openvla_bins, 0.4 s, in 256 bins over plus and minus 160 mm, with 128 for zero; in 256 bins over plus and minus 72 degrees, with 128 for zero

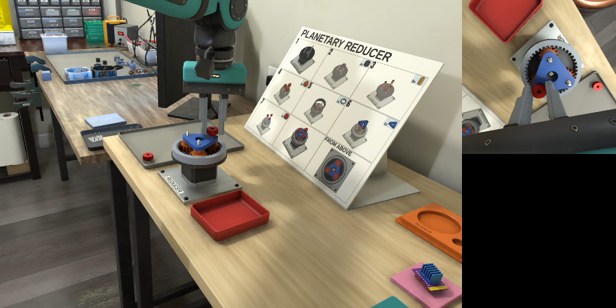R -36 -51 744, -6 90 43, -100 -2 -9, 21. Camera 394, 5 -90 -43

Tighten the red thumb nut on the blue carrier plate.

128 128 128 124 204 166 1
